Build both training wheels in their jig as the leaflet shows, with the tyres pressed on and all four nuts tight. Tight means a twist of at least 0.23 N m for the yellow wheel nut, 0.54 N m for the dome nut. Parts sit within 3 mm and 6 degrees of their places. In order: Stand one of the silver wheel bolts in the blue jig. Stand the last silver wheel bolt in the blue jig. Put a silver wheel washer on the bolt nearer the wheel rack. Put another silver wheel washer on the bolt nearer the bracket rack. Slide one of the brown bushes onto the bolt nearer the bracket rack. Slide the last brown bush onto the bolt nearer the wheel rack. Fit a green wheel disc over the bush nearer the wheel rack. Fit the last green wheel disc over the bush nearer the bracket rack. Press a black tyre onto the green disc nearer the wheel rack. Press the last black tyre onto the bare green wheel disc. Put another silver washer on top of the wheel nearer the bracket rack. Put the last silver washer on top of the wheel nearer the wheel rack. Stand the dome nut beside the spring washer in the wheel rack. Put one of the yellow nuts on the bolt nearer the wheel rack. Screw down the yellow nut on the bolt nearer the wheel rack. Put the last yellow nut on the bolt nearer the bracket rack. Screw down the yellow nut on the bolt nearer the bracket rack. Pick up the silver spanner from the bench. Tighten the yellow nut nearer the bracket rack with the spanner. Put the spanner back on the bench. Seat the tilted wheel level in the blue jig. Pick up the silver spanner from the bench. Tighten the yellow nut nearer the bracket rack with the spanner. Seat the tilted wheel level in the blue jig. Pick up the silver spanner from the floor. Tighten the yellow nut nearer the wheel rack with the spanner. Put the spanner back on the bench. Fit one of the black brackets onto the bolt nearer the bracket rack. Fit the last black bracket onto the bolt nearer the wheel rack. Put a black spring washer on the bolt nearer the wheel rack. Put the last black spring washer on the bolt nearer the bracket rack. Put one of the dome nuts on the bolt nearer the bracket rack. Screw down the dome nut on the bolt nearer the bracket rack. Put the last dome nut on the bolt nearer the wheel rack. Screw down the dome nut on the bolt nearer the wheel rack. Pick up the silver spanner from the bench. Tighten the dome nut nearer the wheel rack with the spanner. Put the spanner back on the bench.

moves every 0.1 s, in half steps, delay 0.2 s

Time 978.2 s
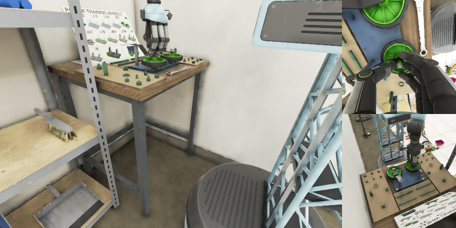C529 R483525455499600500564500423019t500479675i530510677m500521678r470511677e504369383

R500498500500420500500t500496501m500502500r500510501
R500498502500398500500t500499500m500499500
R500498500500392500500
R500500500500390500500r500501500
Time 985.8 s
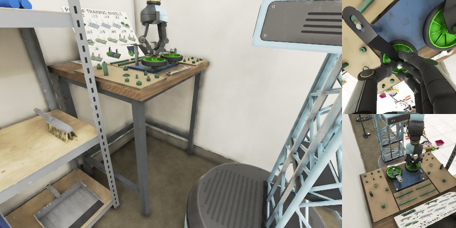C529 R483526456500600499599501514013t500483675i530508677m500519679r470507677e513364394

R500500500500604498500
R500500498500604498500
R500500500502596500500
R500500500502562500500
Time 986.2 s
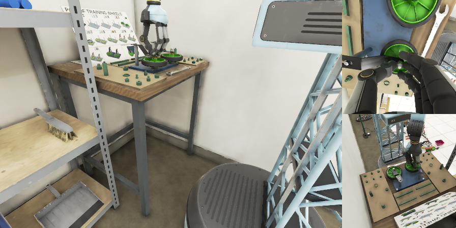C529 R483526455500600499583500444013t500483675i530508677m500519679r470507677e506368386

R500500500500526500500
hold
hold
hold
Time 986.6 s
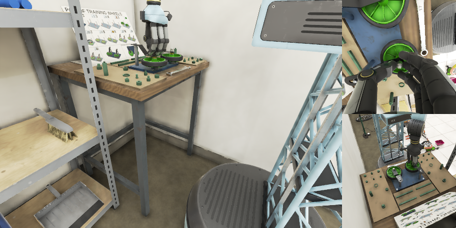C529 R483526455499600500563500422013t500483675i530508677m500519679r470507677e503370382

R500498500t500502500m500497499
R500496500t500501500m500500501
Rt500499500i500501500m500501500r500501500
R502496500
R502496500t500499499i500502500m500501499r500502500
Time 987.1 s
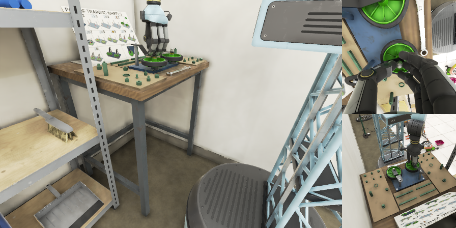C529 R482526455499600500564500423014t500482676i530508677m500520679r470507677e503370382

R502496500t500498500i500502500m500502500r500502500
Rt500494500i500506500m500505500r500506500
R500498500500494500500t500490500i500513501m500507500r500513501
R500498500500458500500t500492500i500513501r500515501
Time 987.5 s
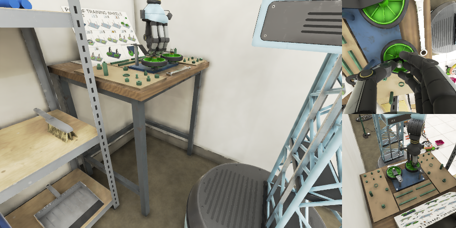C529 R483525455499600500564500423017t500480675i530510677m500521679r470509677e503370382

R500498500500420500500t500496500i500510501m500502499
R500498500500398500500i500505500m500499499
R500500500500394500500t500501500
R498500500500392500500e540478547
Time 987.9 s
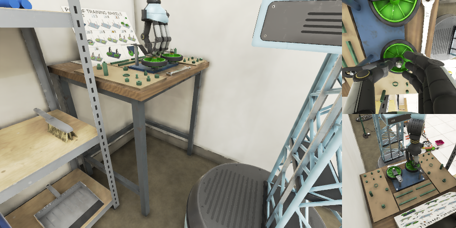C529 R483525455500600500587500451030t500473676i530523678m500526678r470523678e508366387

R500500500500392500500i500501500m500499500
R500498502500390500500
R500498500500390500500
R500500500500390502500
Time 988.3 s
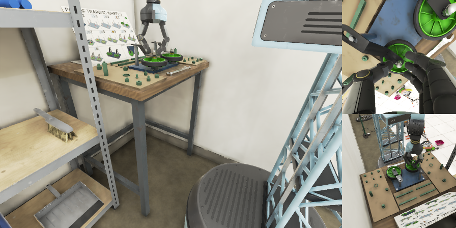C529 R483525456500600500597500525028t500473676i530524678m500525678r470524678e515363396

R502500500498390502500
R502500500498390500500
R500498500500390500500
R498498500500390500500
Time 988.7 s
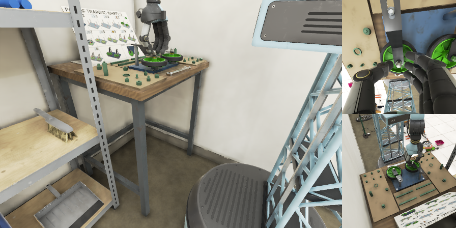C529 R483525456500600500550500586028t500473676i530524678m500525678r470524678e522360404

R500498500500390500500
R500500500500390500500
R502500500498390500500
R502500500498390500500
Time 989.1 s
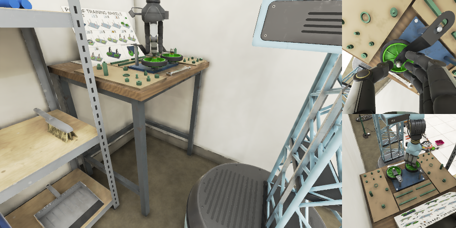C529 R483525456501600501475500597028t500473676i530524678m500525678r470524678e528359411

R500500500498390500500
R498500500500390500500
R500500500500390502500
R502502500498390502500
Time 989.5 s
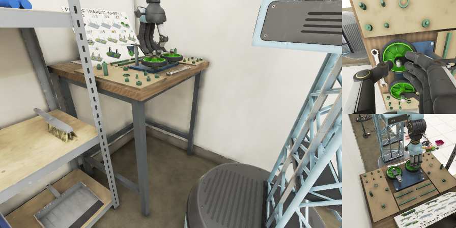C529 R483525456501600500414500550028t500473676i530524678m500525678r470524678e535359419

R502500500498390500500
R500500500500390500500
R498498500500390500500
R500500500500390500500
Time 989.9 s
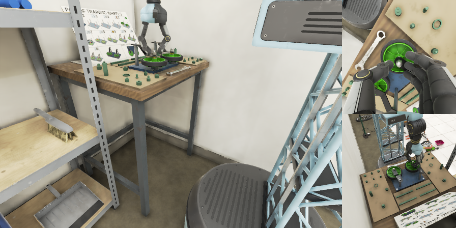C529 R482525456500600500403500475028t500473676i530524678m500525678r470524678e542360427

R500500500500390500500
R502502500500390500500e541516549
R502500500500390500500
R500500500498392500500
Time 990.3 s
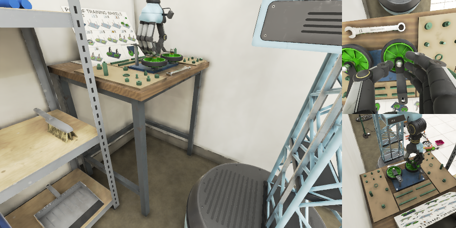C529 R482525456500600501449501414028t500473676i530525678m500525678r470524678e549363436

R498500498498394500500
R500500500500394500500
R502502500500396502500r500499500
R502502502500422502500t500503500i500497500m500497500r500496500
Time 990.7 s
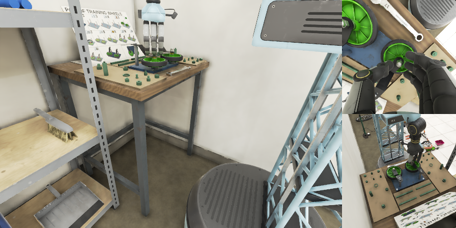C529 R482525455500600500524500403028t500473676i530525678m500525678r470524678e556367445

R500502500500462500500t500504500i500495500m500496500r500495500
R498502498500490500500t500504500m500496500r500495500
R498504498t500504500i500495500m500496500r500495500
Rt500504500i500495500m500496500r500495500
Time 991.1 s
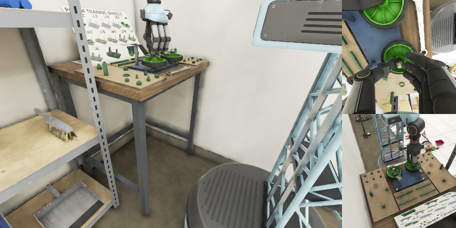C529 R483525456500600500564500423023t500476676i530522678m500522678r470521678e560370450

R502502502t500504500i500495500m500496500r500495500
R500502500t500504500i500495500m500495500r500495500
R500504498t500504500i500495500m500501500r500495500
R498504500500524500500t500499500i500495500m500501500r500494500
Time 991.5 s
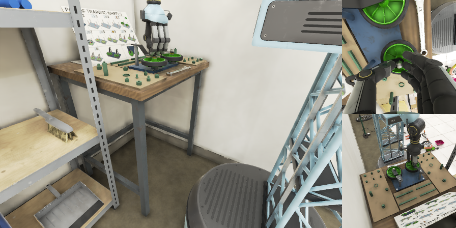C529 R483526456500600500564500423015t500480676i530516678m500518678r470515678e560370450

R498502500500562500500t500499500i500495500r500494500
R498500498500588500500i500495500r500495500
R500500498500598500500t500501500i500501500r500499500
R502500500500600500500t500504499i500500499m500497499r500499499
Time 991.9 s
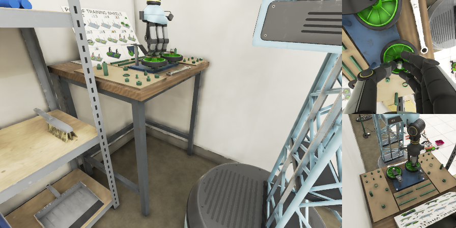C529 R482527455499600500540500409017t500480676i530510678m500520678r470509678e556368446

R502498502500600500500t500507498i500499499m500496499r500499499
R500498500500598500500
R500500500500598500500m500496499r500498499
R500500500500598500500m500495499
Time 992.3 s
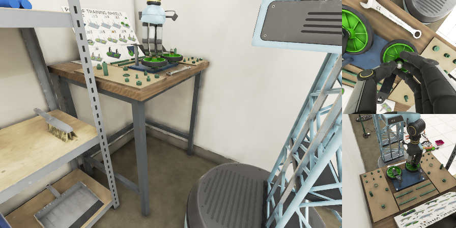C529 R482526456499600500472500404014t500482675i530509677m500519678r470507678e549364437

R500500498500598498500i500499500
R500498500500598498500
R498500500500598500500m500495498
R500500500500598500500
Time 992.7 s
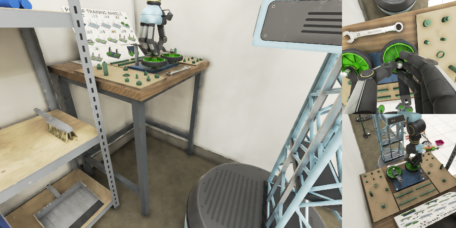C529 R483526456500600500417500445013t500483675i530508677m500519679r470506677e542361429

R500500500500598500500
R500500500500598500500
R500498500500598500500
R500498500500598500500
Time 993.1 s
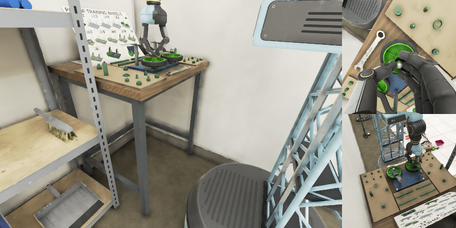C529 R483527456500600500401500511013t500483675i530508677m500519678r470506677e536360422

R500500500500596500500
R500500500500574500500
R500500502500536500500
hold
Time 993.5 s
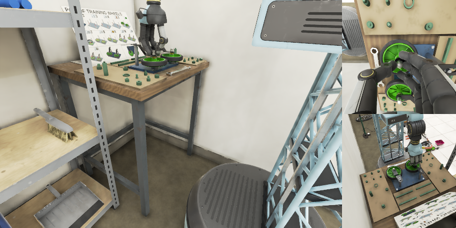C529 R483526456500600500430500571013t500483675i530508677m500519678r470506677e531360416

R500500500
hold
R500500500500504498500
R500500500500526498500
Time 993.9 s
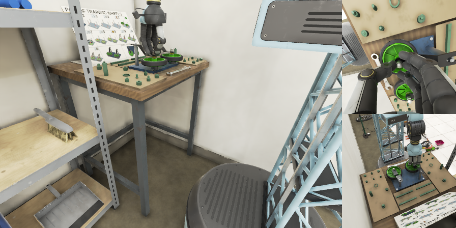C529 R483526456500600500436500577013t500483675i530508677m500519678r470506677e531360416

R500500500500548500500
R500500500502560500500
R502500500502556500500e489500484
R500500500500536500500
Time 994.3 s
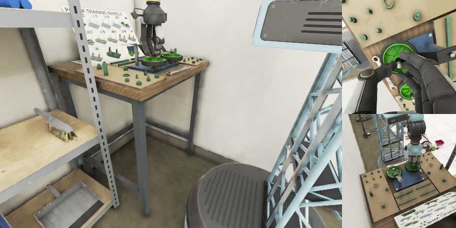C529 R483526456500600500455500589013t500483675i530508677m500519678r470506677e528360412

hold
hold
hold
R500500500500524500500
